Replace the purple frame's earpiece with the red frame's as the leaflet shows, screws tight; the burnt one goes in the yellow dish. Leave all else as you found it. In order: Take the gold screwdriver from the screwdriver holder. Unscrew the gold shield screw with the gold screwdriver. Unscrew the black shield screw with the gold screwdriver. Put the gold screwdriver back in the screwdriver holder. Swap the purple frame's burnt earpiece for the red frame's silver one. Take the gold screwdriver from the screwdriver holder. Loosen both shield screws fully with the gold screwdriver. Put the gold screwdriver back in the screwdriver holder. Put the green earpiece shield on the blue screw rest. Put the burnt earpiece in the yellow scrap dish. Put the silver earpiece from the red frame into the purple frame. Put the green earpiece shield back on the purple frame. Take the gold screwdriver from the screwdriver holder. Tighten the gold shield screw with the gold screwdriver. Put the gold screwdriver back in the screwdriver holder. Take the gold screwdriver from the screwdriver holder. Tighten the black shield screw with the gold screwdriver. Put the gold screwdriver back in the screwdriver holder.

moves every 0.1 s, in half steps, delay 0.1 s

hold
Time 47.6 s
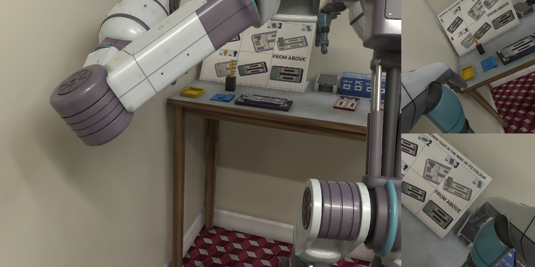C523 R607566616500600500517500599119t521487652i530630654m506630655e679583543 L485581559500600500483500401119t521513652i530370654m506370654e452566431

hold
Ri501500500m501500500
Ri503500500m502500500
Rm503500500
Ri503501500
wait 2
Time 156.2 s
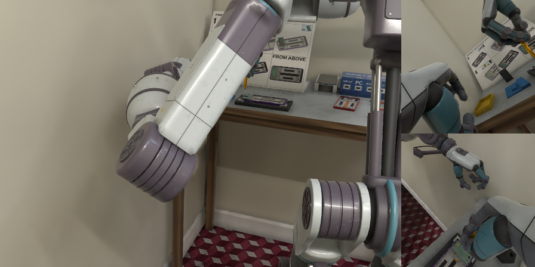C523 R544587597520598494402520503000t523557650i533565653m508560652e669517577 L488600590505573568484568429015t524467633i526417635m508446593e481589422

hold
R495486511500504500500e493484503
R491474523498508499500
R490468532498512499500
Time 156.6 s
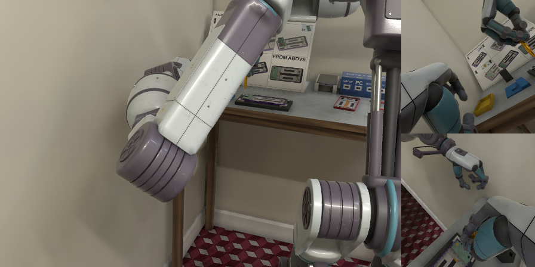C523 R544586598520598494402520504000t523557650i533565653m508560652e668516577 L488600590504573568484568428015t524467633i526417635m508446593e481589422

R490474535500514500500
R489476544502516501500
R488480548500516500500
R485484553500516500500
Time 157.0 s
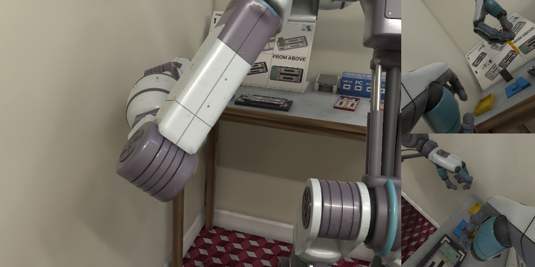C523 R542579606519598492403520514000t523557650i533565653m508560652e665512578 L488600590504573568484568428015t524467633i526417635m508446593e481589422

R482486558500518500500e471484507
R483488559501518498500
R484490557503518500500
R485492556502520501500
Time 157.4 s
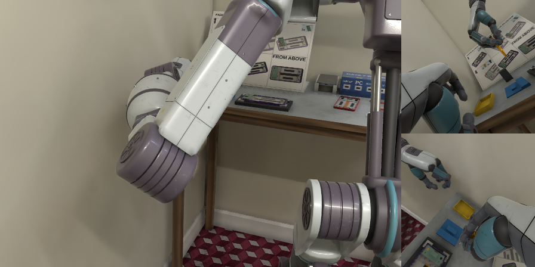C523 R538576618519598488406521526000t523557650i533565653m508560652e659510579 L488600590504573568484568428015t524467633i526417635m508446593e481590422

R489498554502520501500
R493504551503520500500
R496510548503518500500e477494501
R495514543502518501500
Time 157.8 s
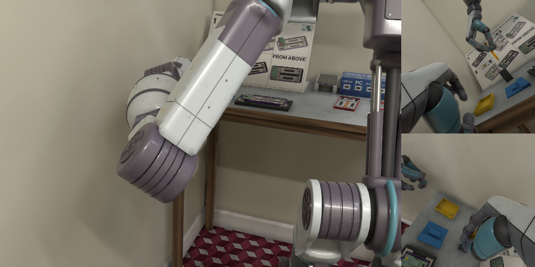C523 R536576630517598486411521540000t523557650i533565653m508560652e653510580 L488600590504573568484568428015t524467633i526417635m508446593e481590422

R495512538502516501500
R498510520
R498502506
hold
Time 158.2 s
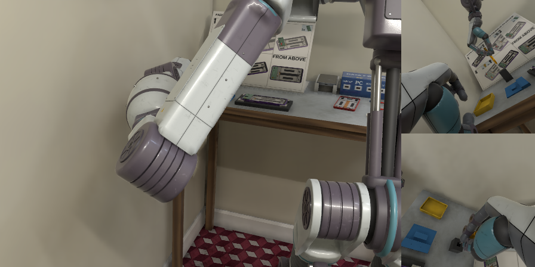C523 R535578637515598485415521549000t523557650i533565653m508560652e649510580 L488600590504573568484568428015t524467633i526417635m508446593e481589422

R500498500500502500500
hold
R500500500
R500502500
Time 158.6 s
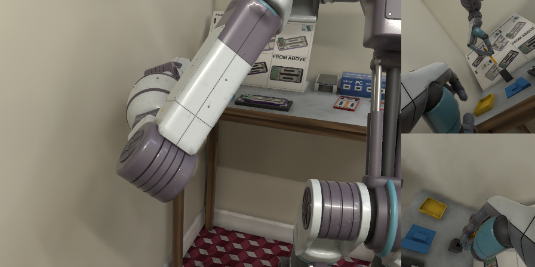C523 R534578637515598485416521550000t523557650i533565653m508560652e649510580 L488600590505573568484568429015t524467633i526417635m508446593e481589422

R502506501
R503508500
R503512500
R502514501
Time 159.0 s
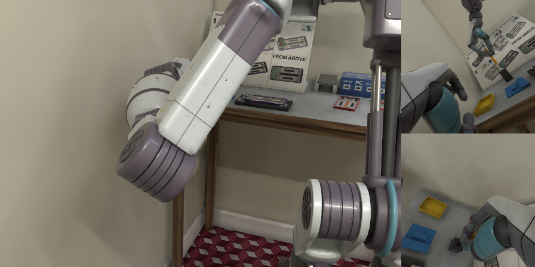C523 R535579637515598485416520550000t523557650i533565653m508560652e649511580 L488600590505573568484568428015t524467633i526417635m508446593e481589422

R502514501
R500514500
R500516500
R500516500
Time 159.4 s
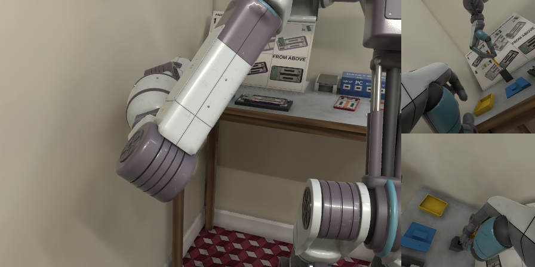C523 R535582637515598485416521550000t523557650i533565653m508560652e649512580 L488600590505573568484568428015t524467633i526417635m508446593e481589422

R501516498
R501516498e501518498
R500516500e500526497
R500516500
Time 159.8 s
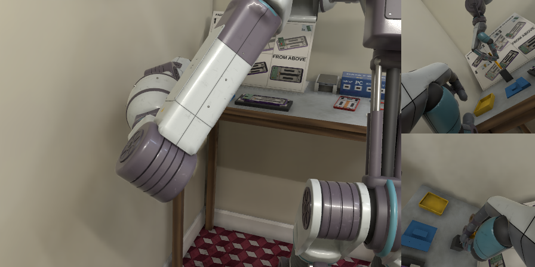C523 R535586637515598485416521550000t523557650i533565653m508560652e649515579 L488600590505573568484568428015t524467633i526417635m508446593e481589422

R500516500
R500516500
R500516500
R500518500
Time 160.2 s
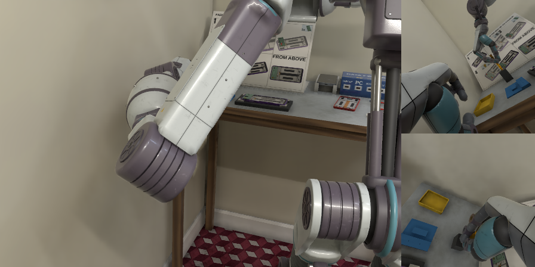C523 R535589637515598485416520550000t523557650i533565653m508559652e649519579 L488600590504573568484568429015t524467633i526417635m508446593e481589422

R499516502
R497514500
R500508500
hold
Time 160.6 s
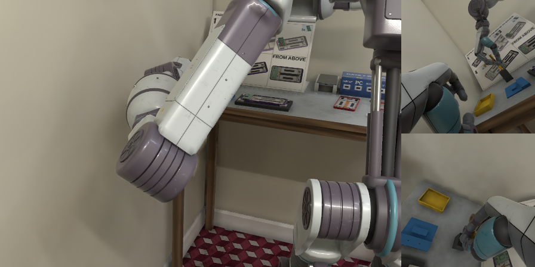C523 R535592637515598485416520550000t523557650i533565653m508559652e648521579 L488600590504573568484568428015t524467633i526417635m508446593e481589422

R502502501
hold
Rt500506498i499497499m500498499
Rt500502500i500499500m500499500
Rt500499500i500501500m500501500
hold
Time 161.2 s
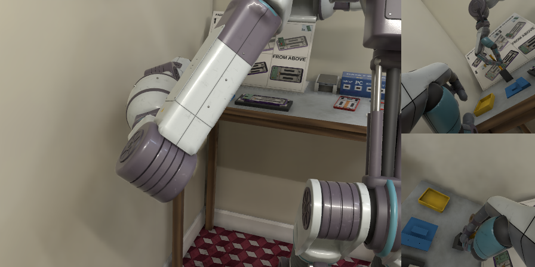C523 R535592637515598485416520550000t523557651i533565653m508560652e648521579 L488600590505573568484568429015t524467633i526417635m508446593e481589422

Ri500501500m500501500
Rt500499500i500501500m500502500
Rt500497500i500503500m500504500
Rt499490501i500509500m500512501
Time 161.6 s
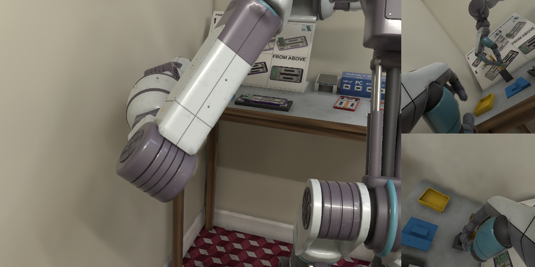C523 R535592637515598485416520550000t523556650i533567653m508561652e648521579 L488600590505573568484568429015t524467633i526417635m508446593e481589422

Rt499484502i501514500m501520502
Rt498482502i500517500m500523502
Rt499483502i500520500m500524501
Rt500485501i499521500m500522500
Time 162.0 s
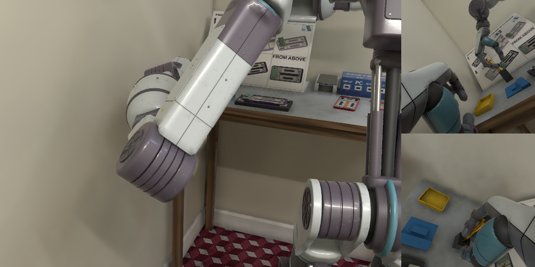C523 R535592637515598485416521550030t521536653i534586653m508586653e648521579 L488600590505573568484568429015t524467633i526417635m508446593e481589422

Rt500486501i498521500m500521500
Ri499506501m501505501
Rt500495500i501495501m500494501
Rt500499500i501490501m500490501
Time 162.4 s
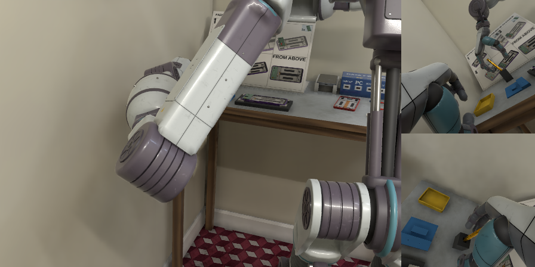C523 R535592637515598485416521550058t521523653i533602654m509602654e648521579 L488600590505573568484568429015t524467633i526417635m508446593e481589422

hold
hold
Ri500499500
R500500500501500498500
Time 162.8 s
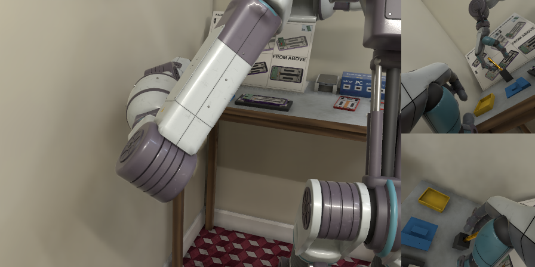C523 R535592637515598485416520550051t521523653i533594654m509594655e648521579 L488600590505573568484568429015t524467633i526417635m508446593e481589422

R497498500507498497500
R493494503512494496500
R492492501515494493500
R492494501516494491500e493502500
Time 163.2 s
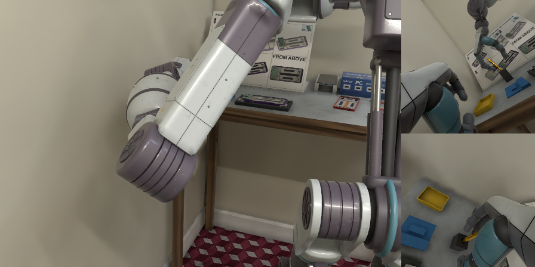C523 R534591638517598491415519549050t521523653i533594654m509594655e648520579 L488600590504573568484568429015t524467633i526417635m508446593e481589422

R492496501517492493500e495516497
R492496501520492492500
R492492504521492490500
R492496501521492490500e493504500
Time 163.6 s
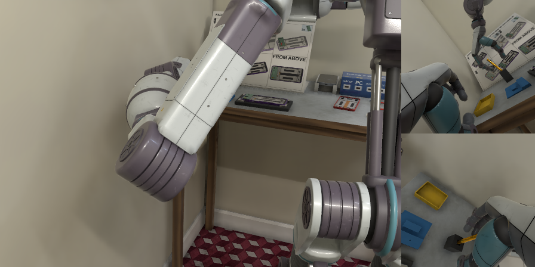C523 R533590639523597506414518547050t521523653i533594654m509594655e647520579 L488600590505573568484568429015t524467633i526417635m508446593e481589422

R490498500521490490500e497520498
R493500500521490490500
R496496499524490490500e498512499
R496496499524490490500e498522496
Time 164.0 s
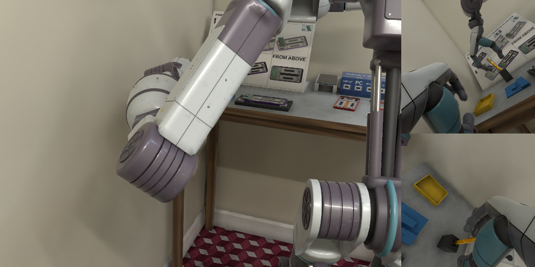C523 R532589640529593523412517544050t521523653i533594654m509594655e645521579 L488600590505573568484568428015t524467633i526417635m508446593e481589422

R497502498524490490500
R496500499525490488500e497516498
R496500499525492488500e496528495
R494502498524492490500
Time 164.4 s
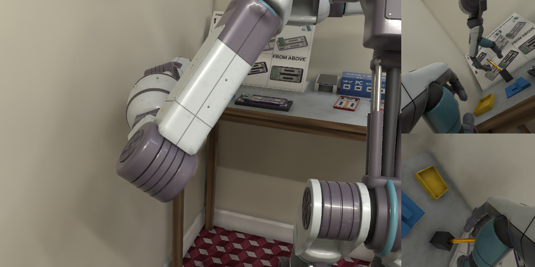C523 R531589641534585541410516540050t521523653i533594654m509594655e645525578 L488600590505573568484568428015t524467633i526417635m508446593e481589422

R496500499524490490500e499522494
R497502498524490490500e499536492
R498504496522490489500e501546488
R498502496522490489500e499542487
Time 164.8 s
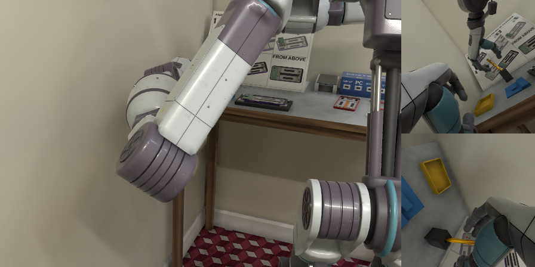C523 R530588641536573558408516537050t521523653i533594654m509594655e645531577 L488600590505573568484568428015t524467633i526417635m508446593e481589422

R498502499524492490500
R498502499524492490500e500528493
R500504497521492490500e501540488
R500504497519492491500
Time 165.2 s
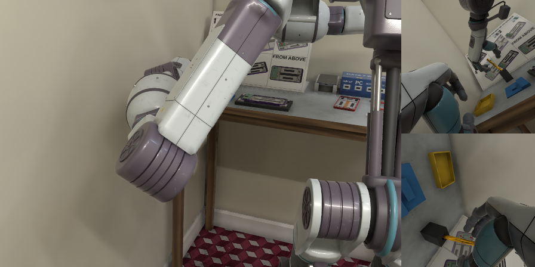C523 R530588642537560571407517534050t521523653i533594654m509594655e645538575 L488600590505573568484568428015t524467633i526417635m508446593e481589422

R498500499519492491500e502528490
R500504497517494493500e501542484
R500506497517494493500
R501502498515494493500
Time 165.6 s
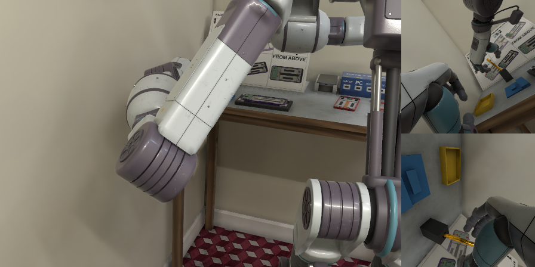C523 R530588642536548580407518531050t521523653i533594654m509594655e646546572 L488600590505573568484568429015t524467633i526417635m508446593e481589422

R501504498508496496500
hold
hold
Rt500502500i500499500m500498500
R499502502t500505500i500495500m500495500
